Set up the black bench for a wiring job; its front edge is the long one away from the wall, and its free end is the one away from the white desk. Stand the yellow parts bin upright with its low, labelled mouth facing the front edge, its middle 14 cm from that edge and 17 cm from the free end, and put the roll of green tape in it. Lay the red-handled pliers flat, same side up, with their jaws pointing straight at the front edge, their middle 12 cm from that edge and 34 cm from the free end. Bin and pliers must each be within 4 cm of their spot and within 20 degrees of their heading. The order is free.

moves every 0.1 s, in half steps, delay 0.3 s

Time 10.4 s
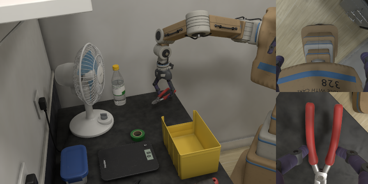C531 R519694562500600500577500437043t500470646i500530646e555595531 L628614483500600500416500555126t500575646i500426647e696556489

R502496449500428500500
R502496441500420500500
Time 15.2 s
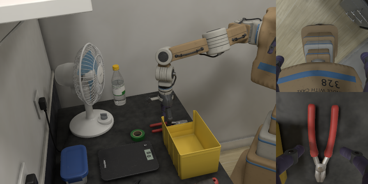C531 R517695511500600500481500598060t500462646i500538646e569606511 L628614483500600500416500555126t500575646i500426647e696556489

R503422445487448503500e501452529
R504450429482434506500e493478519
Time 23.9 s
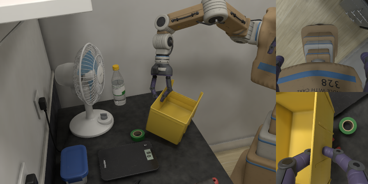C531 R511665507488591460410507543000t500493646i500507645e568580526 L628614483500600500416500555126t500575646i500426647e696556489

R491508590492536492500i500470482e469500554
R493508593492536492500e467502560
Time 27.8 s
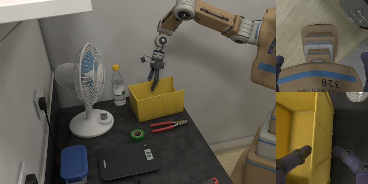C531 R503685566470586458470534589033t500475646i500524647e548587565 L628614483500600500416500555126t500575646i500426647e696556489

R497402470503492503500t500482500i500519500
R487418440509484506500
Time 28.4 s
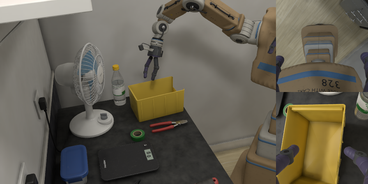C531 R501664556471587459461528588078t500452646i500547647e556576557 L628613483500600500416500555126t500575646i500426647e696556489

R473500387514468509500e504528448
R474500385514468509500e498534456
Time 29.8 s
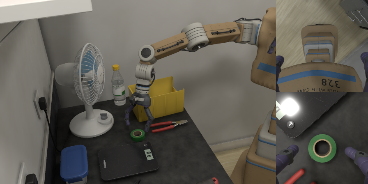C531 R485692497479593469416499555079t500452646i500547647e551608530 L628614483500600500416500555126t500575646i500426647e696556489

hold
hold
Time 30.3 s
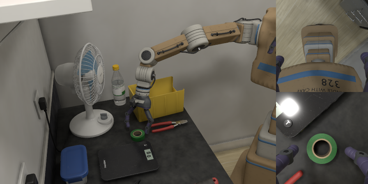C531 R485694498479593469416499555079t500452646i500547647e551610530 L628613483500600500416500555126t500575646i500426647e696556489

R504530501e490530508
R506514501e495516505
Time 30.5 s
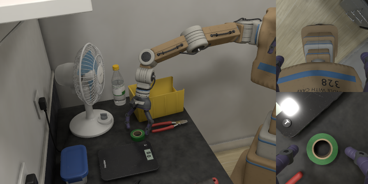C531 R485697497479593469417500556079t500452646i500547647e551611530 L628613483500600500416500555126t500575646i500426647e696556489

Re496512501
hold
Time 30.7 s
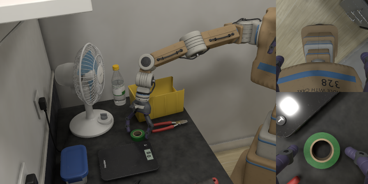C531 R485702498480593469417500556079t500452646i500547647e550616530 L628614483500600500416500555126t500575646i500426647e696556489

R504498501
Ri500499500
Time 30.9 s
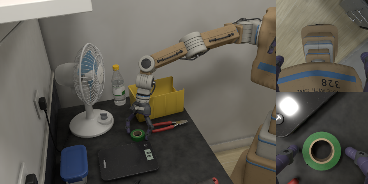C531 R485703498479593469417500556079t500452646i500548647e550617530 L628613483500600500416500555126t500575646i500426647e696556489

Rt500507500i500494500
Rt500512500i500488500
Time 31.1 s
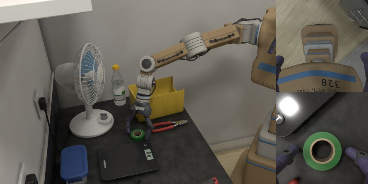C531 R485703497479593469417500556080t500452646i500548647e550618530 L628613483500600500416500555126t500575646i500426647e696556489

Ri500488500
Rt500511500i500488500
Rt500506500i500488500
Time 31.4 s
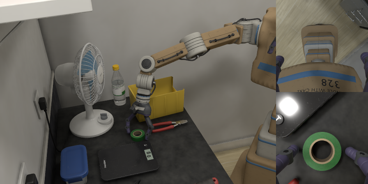C531 R485703497479593469417500556079t500452646i500548646e550618530 L628613483500600500416500555126t500575646i500426647e696556489

Rt500509498i500486498
Rt500519495i500472493
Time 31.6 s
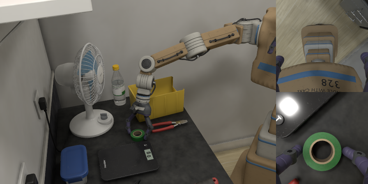C531 R485703497479593469417500556067t500460646i500543646e550618530 L628614483500600500416500555126t500575646i500426647e696556489

Rt500527492i500461487
hold
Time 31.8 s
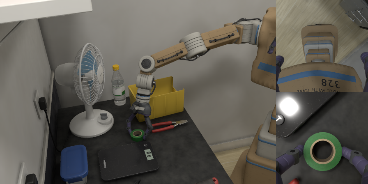C531 R485703497479593469417500556057t500464646i500538647e550618530 L628614483500600500416500555126t500575646i500426647e696556489

R506494501t500527492i500459486
R506480501
R506460501
R506442501
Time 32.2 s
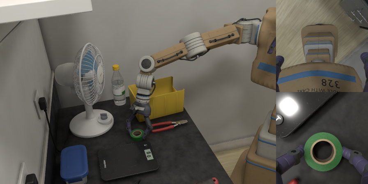C531 R485703497479593469417500556054t500466646i500536646e550618530 L628614483500600500416500555126t500575646i500426647e696556489

R506436501
R506446501
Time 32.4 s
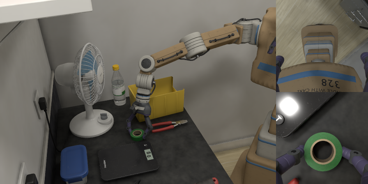C531 R485702498479593469417500556053t500466646i500536646e550617530 L628614483500600500416500555126t500575646i500426647e696556489

R506460501
R506480501
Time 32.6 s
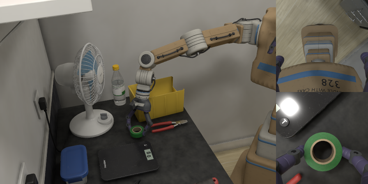C531 R485696498479593469417500556053t500466646i500536646e551613529 L628614483500600500416500555126t500575646i500426647e696556489

hold
hold
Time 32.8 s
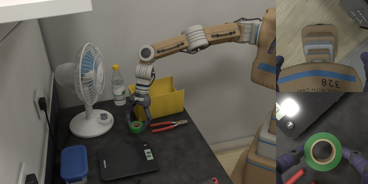C531 R485690497479593469417500556053t500466646i500536646e551609529 L628613483500600500416500555126t500575646i500426647e696556489

R505474503
R508448508500498500500
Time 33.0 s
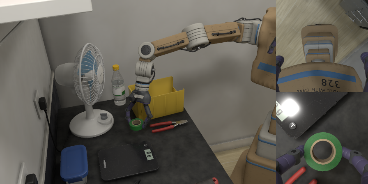C531 R485688497479593469417500555053t500466646i500536646e552608529 L628613483500600500416500555126t500575646i500426647e696556489

R518426527500494500500
R530414548500490500500
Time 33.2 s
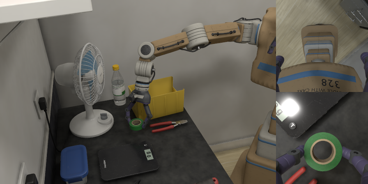C531 R485688497479593469417500556053t500466646i500536646e552608529 L628614483500600500416500555126t500575646i500426647e696556489

R541424571500484498500e519434515
R549440589500480498500e517426531
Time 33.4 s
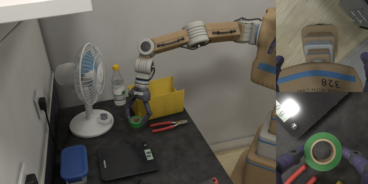C531 R485683498479593469417500555053t500466646i500536646e552605530 L628614483500600500416500555126t500575646i500426647e696556489

R553452597500480498500e517426541
R557458600502478499500e515432549
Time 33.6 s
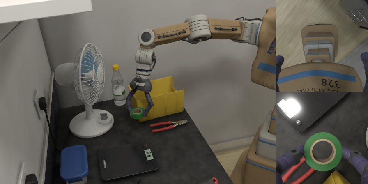C531 R488674503480593468415500552053t500466646i500536646e555598529 L628614483500600500416500555126t500575646i500426647e696556489

R558464602502476499500e512440554
R560474602500476498500e507452557
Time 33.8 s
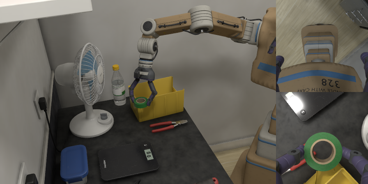C531 R493667513482592466411500546053t500466646i500536646e557589532 L628613483500600500416500555126t500575646i500426647e696556489

R553514590500480498500e492486543
R542556574502484499500e471526518
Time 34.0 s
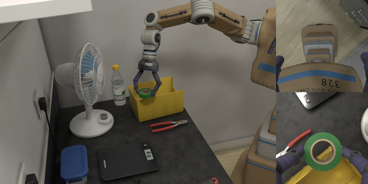C531 R498663523485592465408500539053t500466646i500536646e560581536 L628613483500600500416500555126t500575646i500426647e696556489

R526590545502490499500e457556500
R512606517
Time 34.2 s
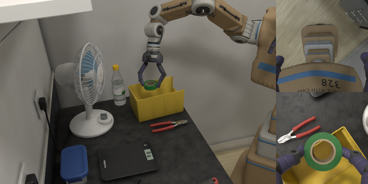C531 R505660534488592464405499531053t500466646i500536646e561575542 L628613483500600500416500555126t500575646i500426647e696556489

R507612506
R503600503
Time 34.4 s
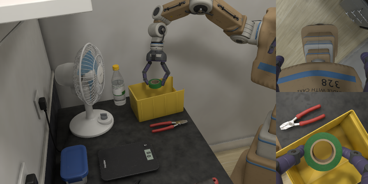C531 R508664540489592463404500526053t500466646i500536646e559577545 L628614483500600500416500555126t500575646i500426647e696556489

R503584503
R504560501500500500500
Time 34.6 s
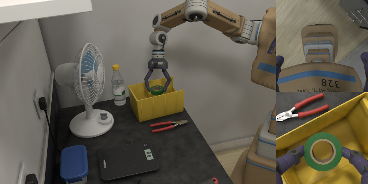C531 R510679544491593463403500523053t500466646i500536646e554585544 L628614483500600500416500555126t500575646i500426647e696556489

R504540501
R504524501
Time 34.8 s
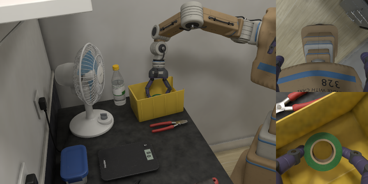C531 R511688544492593463403500523053t500466646i500536646e550592543 L628614483500600500416500555126t500575646i500426647e696556489

R502510500
hold
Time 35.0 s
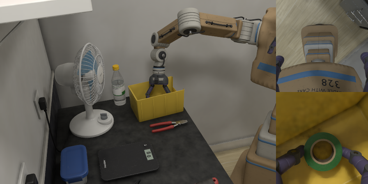C531 R511698544492593463403501523053t500466646i500536646e548598544 L628614483500600500416500555126t500575646i500426647e696556489

hold
hold
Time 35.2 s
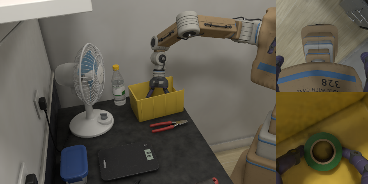C531 R511701545492593463403501523053t500466646i500536646e547600544 L628614483500600500416500555126t500575646i500426647e696556489

Rt500514497i500478495
Rt500501500i500499500
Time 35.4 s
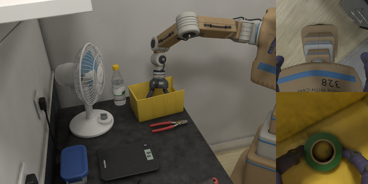C531 R511702545492593464403500523053t500466646i500536646e546601544 L628613483500600500416500555126t500575646i500426647e696556489

Rt500498500i500502500
Rt500496500i500504500
Rt500492500i500506500
Rt500491500i500506500
Rt500495500i500503500
hold
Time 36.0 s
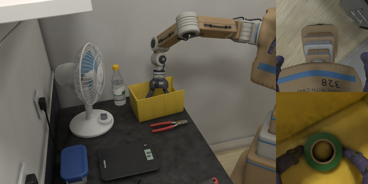C531 R511702544492593464403500523059t500463646i500539646e546601544 L628614483500600500416500555126t500575646i500426647e696556489

Ri500499500
hold
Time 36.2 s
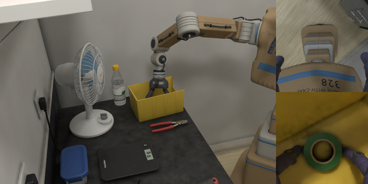C531 R511702544492593464403500523066t500459646i500542646e547601544 L628614483500600500416500555126t500575646i500426647e696556489

hold
R504476501e503484505
R504452501e510468502
R502426499e519452498
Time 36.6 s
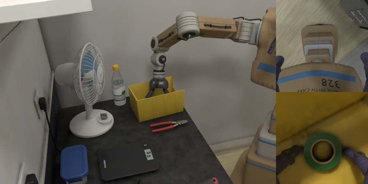C531 R511702544492593464403500523071t500456646i500543646e547601544 L628614483500600500416500555126t500575646i500426647e696556489

R502404499e527440500
R502392500e534432506
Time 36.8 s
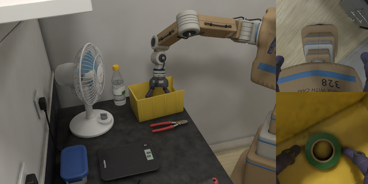C531 R511699545492593463403500523070t500456646i500543646e547599544 L628613483500600500416500555126t500575646i500426647e696556489

R504386501e541422518
R512390503e544426521
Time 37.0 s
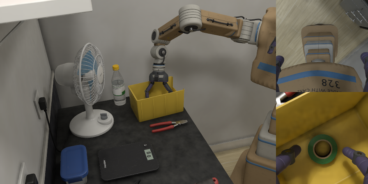C531 R511693544491593463403500523070t500456646i500543646e549594544 L628614483500600500416500555126t500575646i500426647e696556489

R523396505e546436513
R537416507e546446507
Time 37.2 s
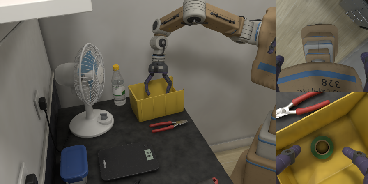C531 R511678544491593464403500523070t500456646i500543646e553586544 L628614483500600500416500555126t500575646i500426647e696556489

R547440509e547450509
R543464508e537466507
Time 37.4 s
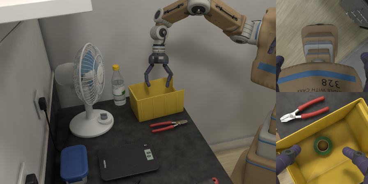C531 R512666545491593463403500524070t500456646i500543646e558577546 L628613483500600500416500555126t500575646i500426647e696556489

R533476508
R518488504
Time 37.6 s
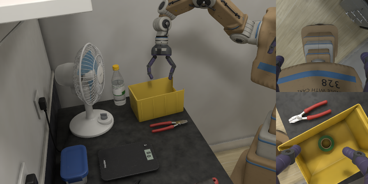C531 R516658546491593464403500524070t500456646i500543646e564570546 L628613483500600500416500555126t500575646i500426647e696556489

hold
hold
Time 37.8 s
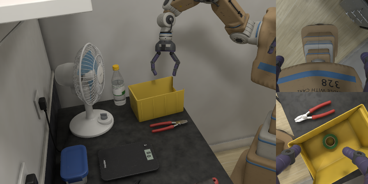C531 R520655546491593463403500524070t500456646i500543646e569566547 L628614483500600500416500555126t500575646i500426647e696556489

hold
hold
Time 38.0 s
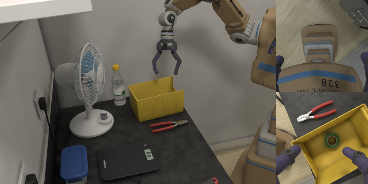C531 R522654547491593463403500524070t500456646i500543646e570565547 L628613483500600500416500555126t500575646i500426647e695556489

hold
hold
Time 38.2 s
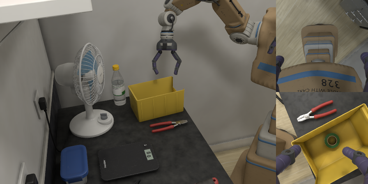C531 R522655547492593464403500523070t500456646i500543646e570565547 L628614483500600500416500555126t500575646i500426647e695556489

hold
hold
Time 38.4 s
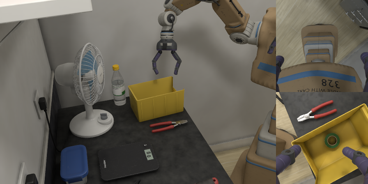C531 R522654547492593464403500523070t500456646i500543646e570565547 L628614483500600500416500555126t500575646i500426647e696556489

hold
hold
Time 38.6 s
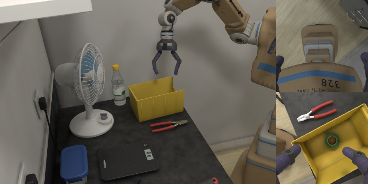C531 R522654547492593464403500523070t500456646i500543646e570565547 L628614483500600500416500555126t500575646i500426647e696556489

hold
hold
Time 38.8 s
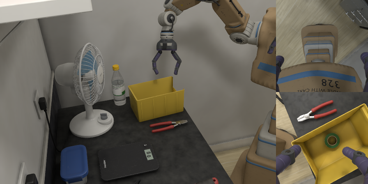C531 R522655547492593464403500523070t500456646i500543646e570565547 L628614483500600500416500555126t500575646i500426647e696556489

done
